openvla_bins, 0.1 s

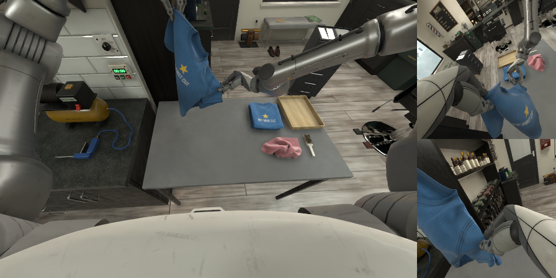R 54 -230 629, -85 32 41, -5 -84 54, 0, tips 17 42 135, 20 57 136, 7 54 136, -11 52 132. L -106 -391 443, 0 54 84, -90 36 -23, 0, tips 17 -44 135, 24 -56 136, 8 -55 136, -11 -52 132. Base. Camera 680, 0 -54 -84

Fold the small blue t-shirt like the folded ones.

132 126 126 129 131 126 0 128 127 128 128 128 128 128 128 128 128 128 128 127 128 128 128 126 123 0 128 128 128 128 128 128 128 128 128 128 128 128 128 128 128
